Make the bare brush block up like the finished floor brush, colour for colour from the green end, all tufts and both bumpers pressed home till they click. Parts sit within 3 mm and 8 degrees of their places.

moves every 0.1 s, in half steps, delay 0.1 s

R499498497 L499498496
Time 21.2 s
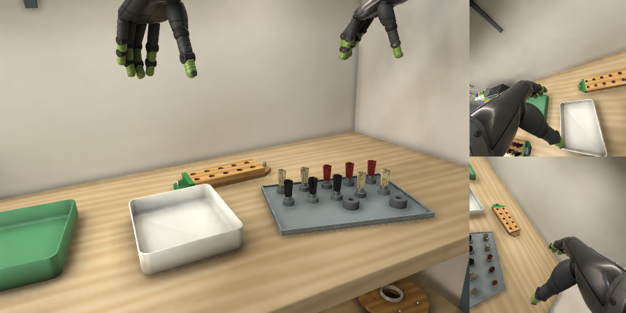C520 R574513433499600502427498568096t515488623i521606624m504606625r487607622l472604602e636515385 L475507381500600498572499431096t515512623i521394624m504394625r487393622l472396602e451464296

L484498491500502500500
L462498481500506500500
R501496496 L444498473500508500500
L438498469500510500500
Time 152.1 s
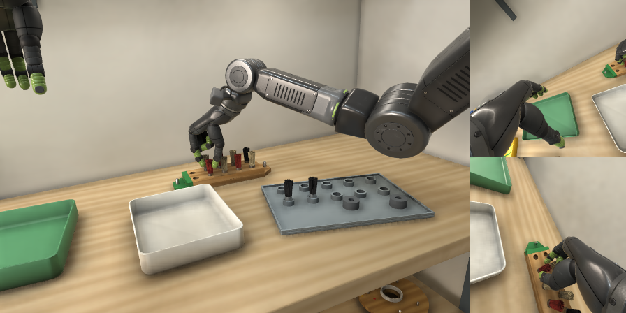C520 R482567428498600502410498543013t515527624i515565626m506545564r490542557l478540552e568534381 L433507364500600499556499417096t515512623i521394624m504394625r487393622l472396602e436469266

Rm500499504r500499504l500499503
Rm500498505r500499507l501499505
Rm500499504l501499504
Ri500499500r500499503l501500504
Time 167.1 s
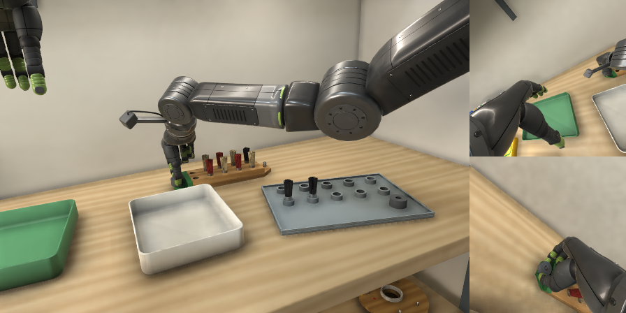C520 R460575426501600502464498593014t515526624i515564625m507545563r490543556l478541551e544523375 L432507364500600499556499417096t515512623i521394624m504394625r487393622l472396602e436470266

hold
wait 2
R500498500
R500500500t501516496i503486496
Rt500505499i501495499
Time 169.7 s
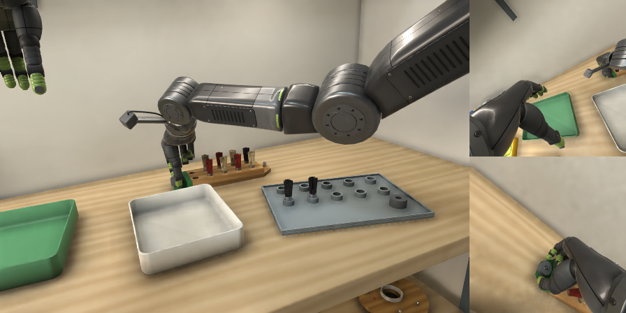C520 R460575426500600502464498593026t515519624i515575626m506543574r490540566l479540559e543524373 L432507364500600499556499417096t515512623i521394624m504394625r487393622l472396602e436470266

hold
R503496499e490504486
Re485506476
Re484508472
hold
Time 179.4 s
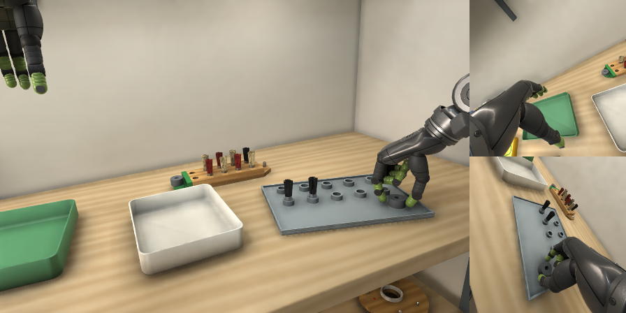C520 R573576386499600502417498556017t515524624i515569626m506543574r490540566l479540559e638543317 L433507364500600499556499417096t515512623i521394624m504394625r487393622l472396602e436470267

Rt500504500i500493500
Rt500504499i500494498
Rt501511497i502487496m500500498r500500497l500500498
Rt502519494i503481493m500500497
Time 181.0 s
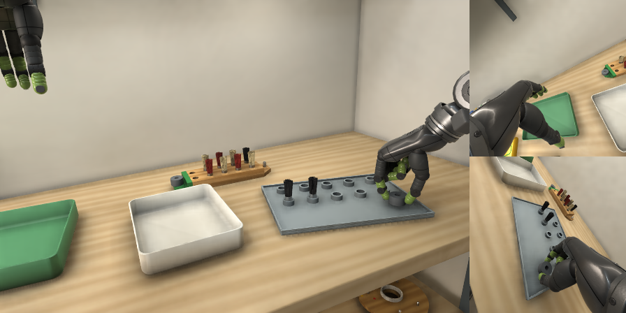C520 R573574387499600502417498556013t515526624i515564625m506544563r490541557l478541551e639543318 L433507364500600499556499417096t515512623i521394624m504394625r487393622l472396602e436470267

R494470506
R482472517r500502499
R474478527
R467484538e473520558
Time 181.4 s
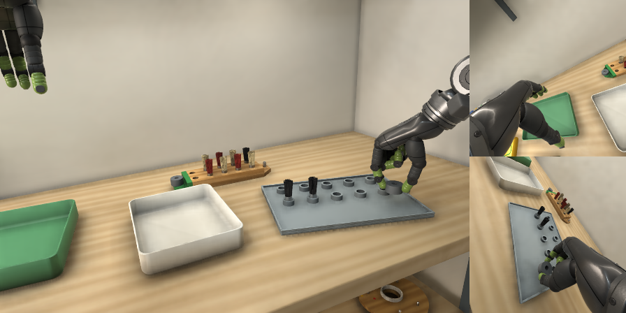C520 R570569389499600502417498556014t515526624i515564625m506545562r490543556l478542551e638544325 L433507364500600499556499417096t515512623i521394624m504394625r487393622l472396602e436470267

R463488543
R457490547500506500500
R452490550500512500500
R450488551500520500500
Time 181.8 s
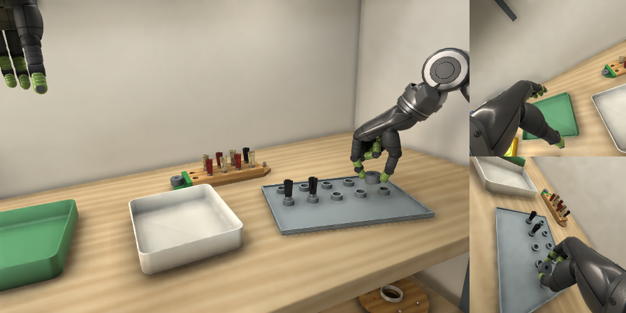C520 R562567399499600502420498559014t515526624i515564625m506545562r490543556l478542551e630548337 L433507364500600499556499417096t515512623i521394624m504394625r487393622l472396602e436470267

R449486553502524501500
R448488557502528501500
R445490558502528501500
R443490559500528500500
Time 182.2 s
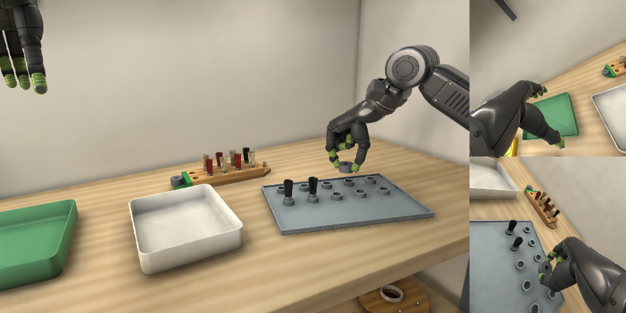C520 R552565410499600502431498572014t515526624i515564625m506545562r490543556l478542551e618551348 L433507364500600499556499417096t515512623i521394624m504394625r487393622l472396602e436470267

R440488560500528500500
R442486561500530500500
R443484559502530501500e414500544
R443486559502530501500
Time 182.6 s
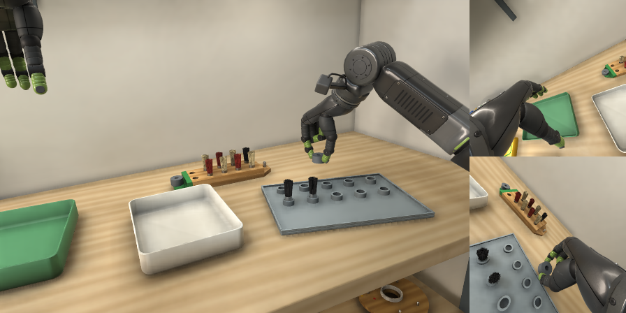C520 R540563422500600502447498585014t515526624i515564625m506545562r490543556l478542551e602552358 L433507364500600499556499417096t515512623i521394624m504394625r487393622l472396602e436470267

R441490559502528501500
R444492555502528501500
R445492552502524501500
R447494546502516501500
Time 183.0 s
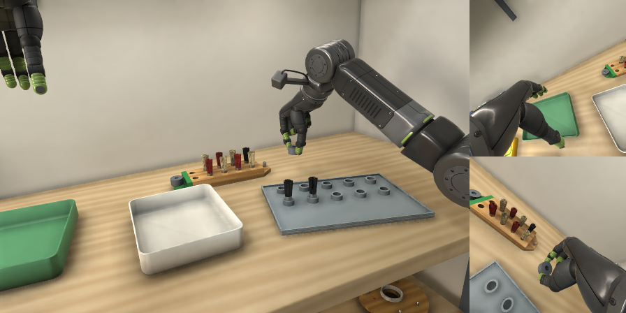C520 R528562433500600502463498593014t515526624i515564625m506545562r490543556l478542551e587549365 L433507364500600499556499417096t515512623i521394624m504394625r487393622l472396602e436470266

R446494543
R450498538
R455500536
R463510530
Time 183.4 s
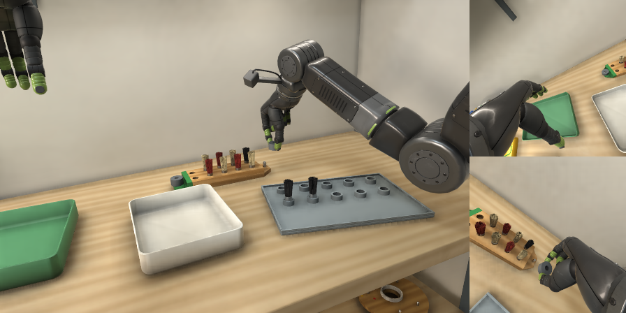C520 R518562442500600502466498594014t515526624i515564625m506545562r490543556l478542551e577545371 L433507364500600499556499417096t515512623i521394624m504394625r487393622l472396602e436470266

R469518524
R481528513
R491528503
R499526497
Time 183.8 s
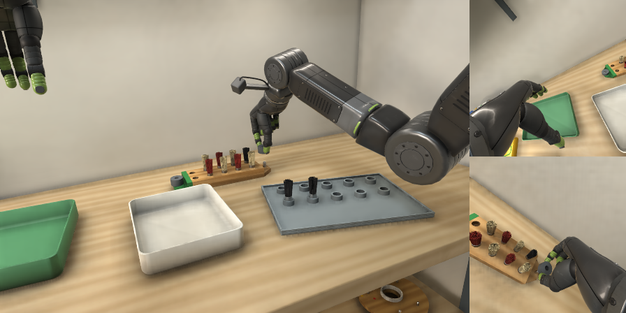C520 R513567445500600502466498594014t515526624i515564625m506545562r490543556l478542551e574543372 L433507364500600499556499417096t515512623i521394624m504394625r487393622l472396602e436470266

R501520496
R503516497
R503508499
hold
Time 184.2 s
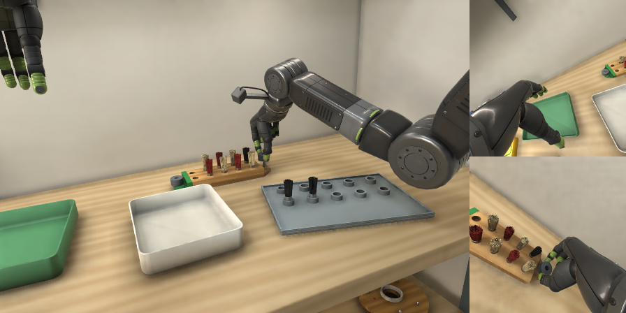C520 R513571445500600503466498594014t515526624i515564625m506545562r490543556l478542551e575544371 L433507364500600499556499417096t515512623i521394624m504394625r487393622l472396602e436470266

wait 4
R503496497
hold
hold
R503498499
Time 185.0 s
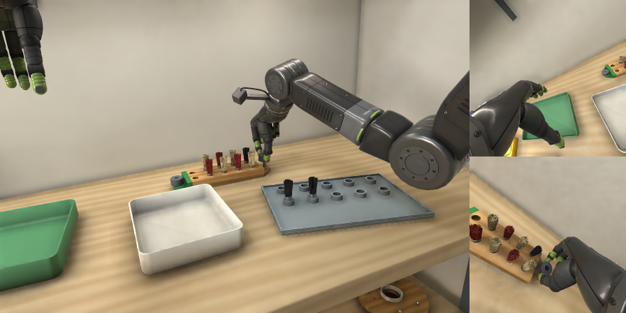C520 R514571445500600503466498594014t515526624i515564625m506545562r490543556l478542551e575545370 L433507364500600499556499417096t515512623i521394624m504394625r487393622l472396602e436470266

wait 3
R501500496
R501502496
R501504498
R503504499
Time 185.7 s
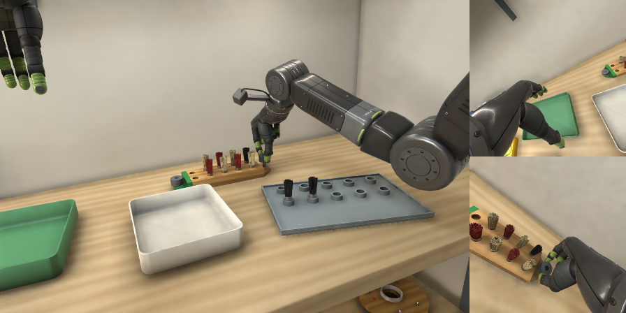C520 R514571445500600503466498594014t515526624i515564625m506545562r490543556l478542551e576545370 L433507364500600499556499417096t515512623i521394624m504394625r487393622l472396602e436470266

R503504499
R501506498
R501508498
R501508498
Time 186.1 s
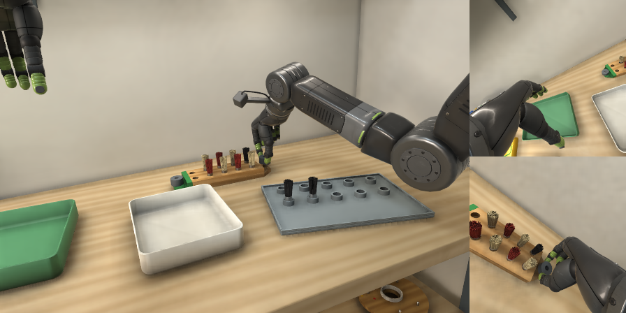C520 R514573445500600503466497594014t515526624i515564625m506545562r490543556l478542551e576545370 L433507364500600499556499417096t515512623i521394624m504394625r487393622l472396602e436470266

R501510496
R501510498
R501508498
R503508499
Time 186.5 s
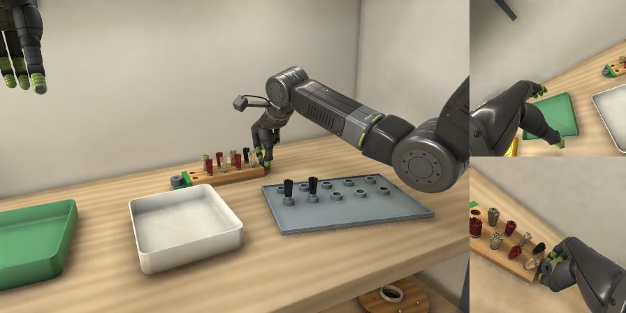C520 R514575445500600503466498594014t515526624i515564625m506545562r490543556l478542551e576545369 L433507364500600499556499417096t515512623i521394624m504394625r487393622l472396602e436470266

R501508498
R503508499
hold
hold
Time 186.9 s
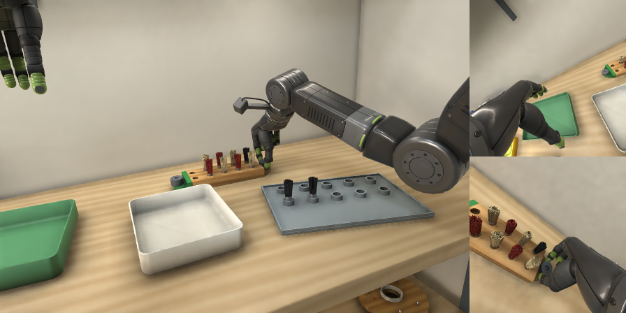C520 R514576445500600503466497594014t515526624i515564625m506545562r490543556l478542551e576546369 L433507364500600499556499417096t515512623i521394624m504394625r487393622l472396602e436470266

R503500499
R503498499
R503496499
R501494496
hold
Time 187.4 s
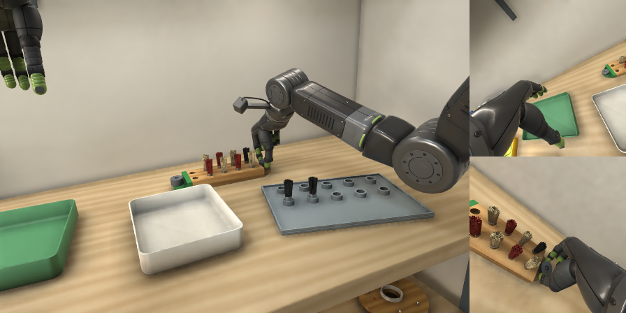C520 R514575445500600503466498594014t515526624i515564625m506545562r490543556l478542551e576546369 L433507364500600499556499417096t515512623i521394624m504394625r487393622l472396602e436470266

R501494498
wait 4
R501498498t501516496i502485496
Rt500505499i501495499
Rt500499500i500501500
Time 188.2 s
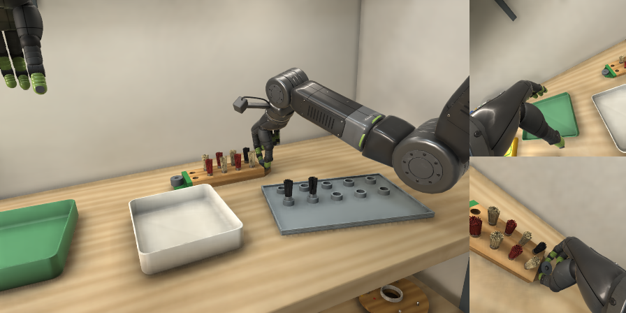C520 R514575445500600503466497594015t515525624i515566626m506545562r490543556l478542551e576546369 L433507364500600499556499417096t515512623i521394624m504394625r487393622l472396602e436470266

Rt500499500
Rt500498500i500501500
Rt500498500i500502500
Rt500494500i500506500m500500502r500499501l500499501
Ri500508500m500499506r500499502l500500503
Ri500506500m500498507r500498506l500499504
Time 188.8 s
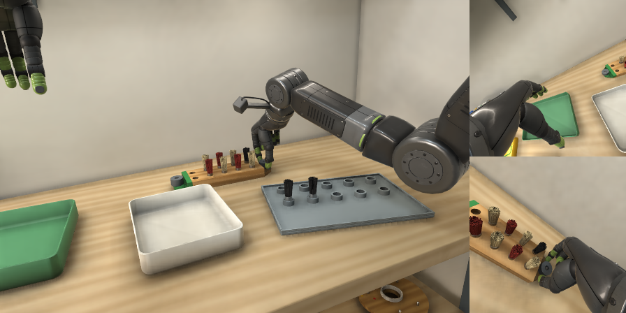C520 R514575445500600503466498594024t515520624i515572626m506544565r490542557l478541552e576546369 L433507364500600499556499417096t515512623i521394624m504394625r487393622l472396602e436470266

Rm500499507r500499504l501497504
Rm500500506r500499507l501498505
Rr500499505
Rr500499503
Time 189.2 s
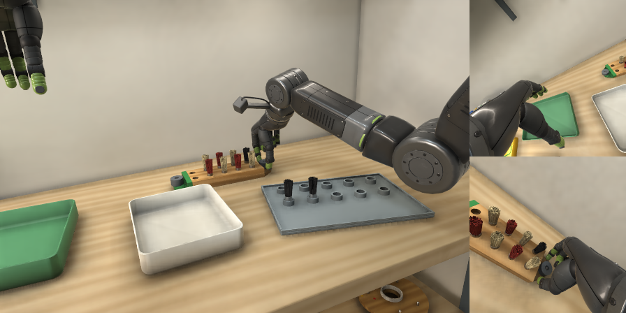C520 R514575445500600503466498594026t515518624i515575626m506543573r490541564l479539558e576546369 L433507364500600499556499417096t515512623i521394624m504394625r487393622l472396602e436470266

Rr500500502l500500501
Rm500500501r500500501
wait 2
R503494499
R503490499
R500480500
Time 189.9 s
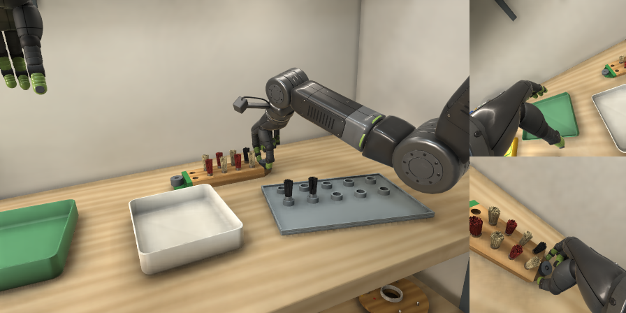C520 R514575445500600503466498594026t515518624i515575626m506543574r490540566l478539559e576545369 L433507364500600499556499417096t515512623i521394624m504394625r487393622l472396602e436470266

R500470500
R500458500
R503450499
R503442499
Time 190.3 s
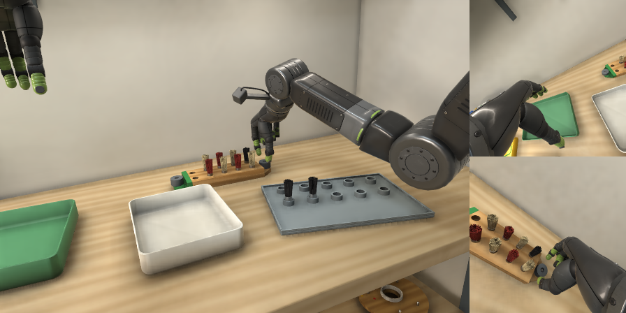C520 R514568445500600503466497594026t515518624i515575626m506543574r490540566l478539559e575544371 L433507364500600499556499417096t515512623i521394624m504394625r487393622l472396602e436470266

R504438495i500498499
R509440480498498499500t500501500
R515446461498496499500t500503500i500498500
R524466438500492500500t500505500i500496500
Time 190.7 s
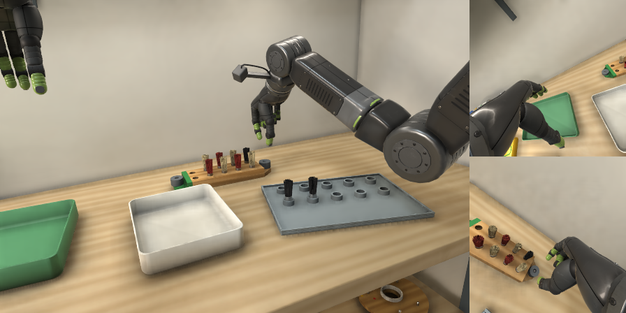C520 R515557442500600502465498594025t515519624i515574625m506543574r490540566l478539559e574543373 L433507364500600499556499417096t515512623i521394624m504394625r487393622l472396602e436470266

R531484424500492500500t500502500i500499500
R536496415500492500500t500503500i500497500
R539494414498492499500t501508499i501492499m500500497r500500498l501500498
R539496414499490497500t500502500i500498500m500501500r499500500l501500500
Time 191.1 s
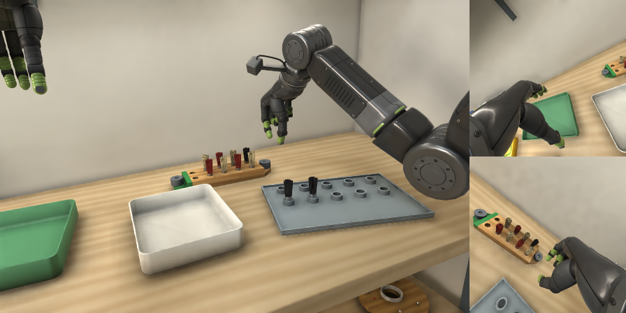C520 R522555426500600503460497592017t515524624i516569625m506543574r490540566l479539559e582549365 L433507364500600499556499417096t515512623i521394624m504394625r487393622l472396602e436470266

R536498415498490499500t501507499i501493499m500500499r500500499l500500499
R534498414500490500500t500498501i499502501m500500502r500500501l500500501
R532498416498492499500t500498500l500500501
R531502418498492499500t499497500i499502500
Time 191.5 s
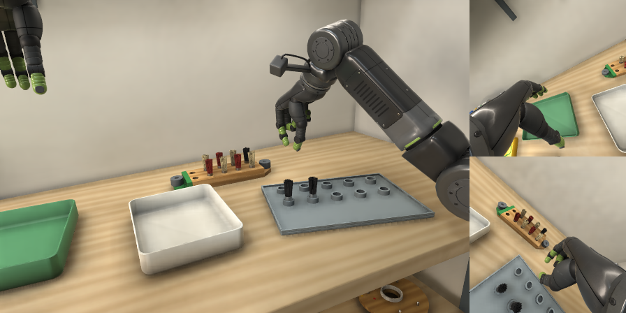C520 R529554410500600503454497589015t515526624i515568626m506543574r490540566l479539559e589554356 L433507364500600499556499417096t515512623i521394624m504394625r487393622l472396602e436470266

R529508425498492499500t499500500
R525522437t500501500i500499500
R520534452500496500500
R514544471
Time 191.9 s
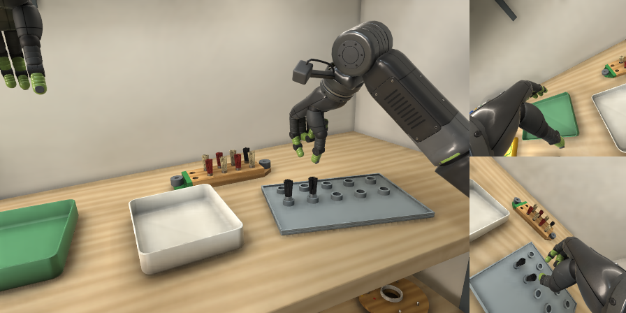C520 R534558398500600503451497587015t515526624i515568625m506543574r490540566l479539559e597556346 L433507364500600499556499417096t515512623i521394624m504394625r487393622l472396602e436470267

R509548486e538502468
R503542497e532498485
R503534499e530496497
R503522499
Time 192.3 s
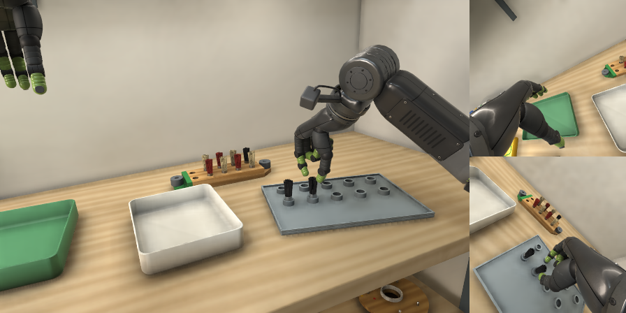C520 R535567396500600503450498587015t515526624i515568626m506543574r490540566l479539559e604556341 L433507364500600499556499417096t515512623i521394624m504394625r487393622l472396602e436470267

R501514498
R500506500
hold
hold
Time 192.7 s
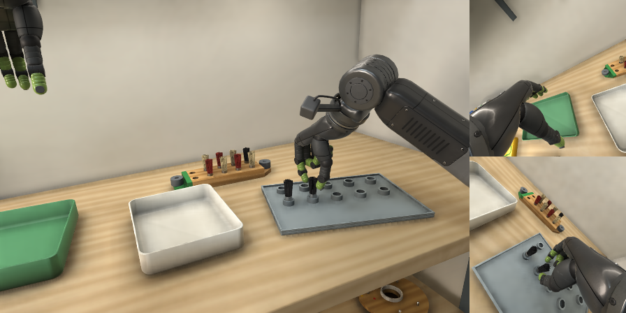C520 R535569396500600503450498587015t515526624i515568626m506543574r490540566l479539559e605556341 L433507364500600499556499417096t515512623i521394624m504394625r487393622l472396602e436470267

R501498498
hold
Rt500504500i500494500
hold
Rt500504500i500494500
Rt500504500i501494500
Ri501494500
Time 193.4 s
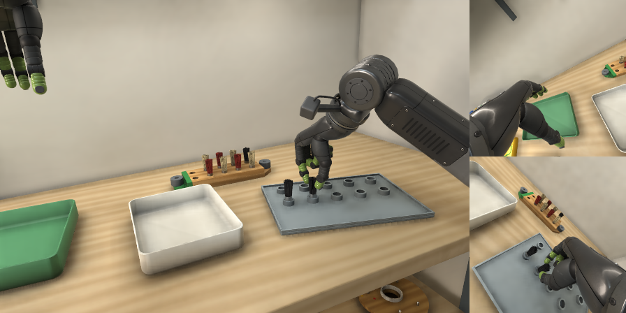C520 R535569396500600503450498587008t515530624i515562626m506543574r490540566l479539559e605556341 L433507364500600499556499417096t515512623i521394624m504394625r487393622l472396602e436470267

Rt500504500
Rt501506498i501493497m500500499
Rt501514495i502486494m500500497r500500497l500500498
Rt502520493i503480492l501500497
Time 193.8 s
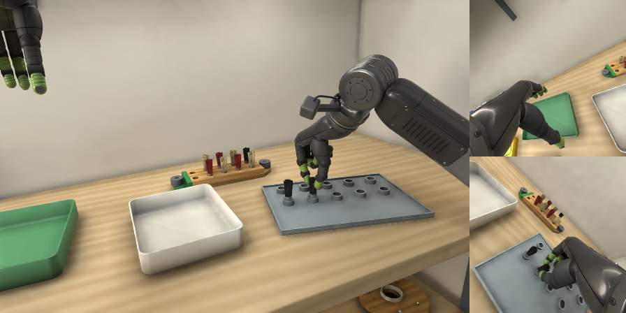C520 R534569396500600503450498587005t515531624i516558626m506543574r490540566l479539559e605556341 L433507364500600499556499417096t515512623i521394624m504394625r487393622l472396602e436470267

Ri503482492m500500497r500500497
Ri503481493m500500497r500500497l501501497
Rm500500497r500500497
R501496498i503482493m500500497r500500497l500500498
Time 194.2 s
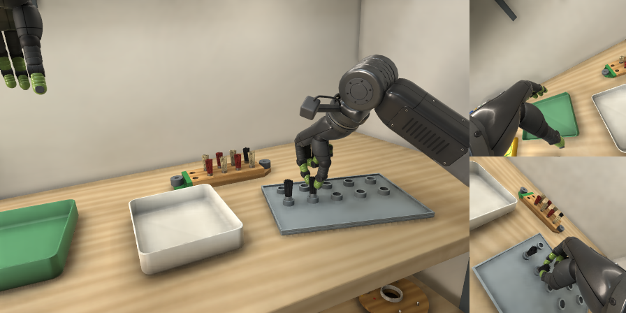C520 R535569396500600503450498587004t515532624i516558625m506544570r490540562l479540555e605556341 L433507364500600499556499417096t515512623i521394624m504394625r487393622l472396602e436470267

R501492498m500500497r500501497l500500498
R501484498
R503476499m500500497r500501497l500501498
R503468499
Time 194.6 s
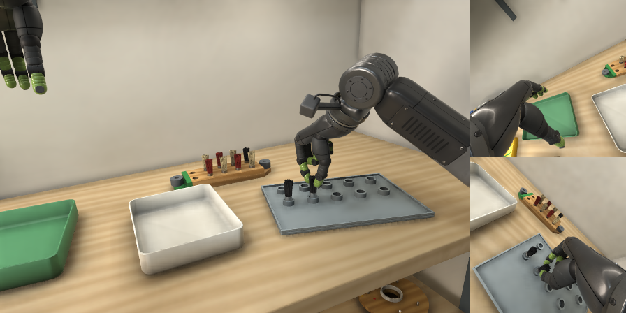C520 R534567396500600503450498587004t515532624i516558625m507544567r490541558l479540553e604556342 L433507364500600499556499417096t515512623i521394624m504394625r487393622l472396602e436470267

R503462499m500500497r500501498
R501454498m500501498l500501499
R500448500499498497500
R492444504501496498500m500501499r499502499
